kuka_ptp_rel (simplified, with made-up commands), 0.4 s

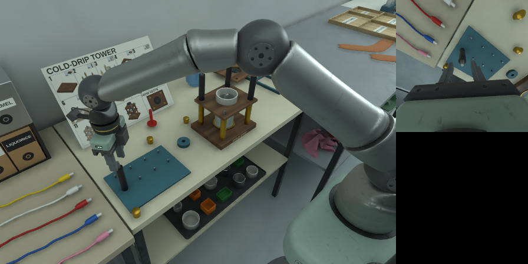R joints -31 51 13 66 -11 65 3, 556 401 139, 0 0 -100, 65 -76 0, 42. Torso joints 519. Base. Camera 30 561 690, 57 -49 -66, -65 -76 1

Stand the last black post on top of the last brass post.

PTP_REL {A1 0.00, A2 2.46, A3 -0.48, A4 1.92, A5 -0.41, A6 -4.39, A7 0.22}
